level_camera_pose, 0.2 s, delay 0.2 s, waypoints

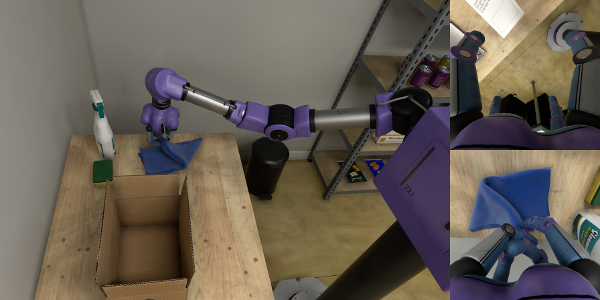R -129 863 821, -6 100 3, -85 -6 52, 0, tips 0 22 145, 11 0 179, 0 -24 103, -11 0 179. L 352 642 -31, 0 100 0, -21 0 98, 195, tips 0 110 179, 110 0 179, 0 -110 179, -110 0 179. Camera 940, 10 73 68, 99 -13 0
R468716455494600503415494552000t500500500i500500500m500500500r500500500 L588660242500600500479500598195t500500500i500500500m500500500r500500500

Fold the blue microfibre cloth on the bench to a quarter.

R473709453495600504415493552001t500506492i494500497m500499506r506500497
